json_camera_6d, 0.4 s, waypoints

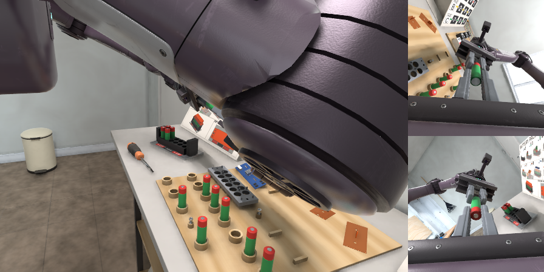R 40 -55 645, -49 -47 74, 61 42 67, 17. L 18 -84 685, 49 47 -73, -32 -69 -65, 17. Base. Camera 389, 5 -94 -34
{"right": {"position": [0.040, -0.055, 0.645], "rotation": [0.624, -0.777, -0.083, 0.611, 0.419, 0.672], "gripper": 0.017}, "left": {"position": [0.018, -0.084, 0.685], "rotation": [0.814, -0.551, 0.185, -0.317, -0.688, -0.653], "gripper": 0.017}, "base": [0.000, 0.000, 0.000]}

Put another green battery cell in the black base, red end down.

{"right": {"position": [0.040, -0.056, 0.645], "rotation": [0.624, -0.777, -0.082, 0.611, 0.420, 0.671], "gripper": 0.036}, "left": {"position": [0.018, -0.084, 0.686], "rotation": [0.814, -0.551, 0.185, -0.316, -0.687, -0.654], "gripper": 0.000}, "base": [0.000, 0.000, 0.000]}
